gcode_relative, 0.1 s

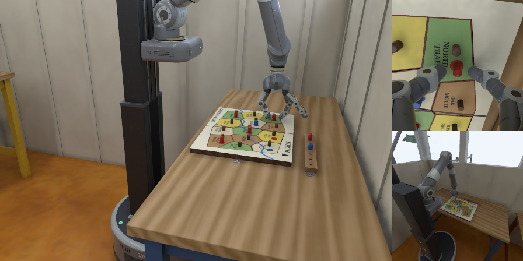R 537 -17 48, 5 -2 -100, 100 5 4, 32, tips 0 -29 176, 30 121 160, 0 26 178, -30 121 160. Base. Camera 586 -1352 517, -27 88 -39, 96 29 1

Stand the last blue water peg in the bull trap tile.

G91 G1 X0.0 Y0.0 Z0.0 A0.0 B0.0 C0.0 S32.8
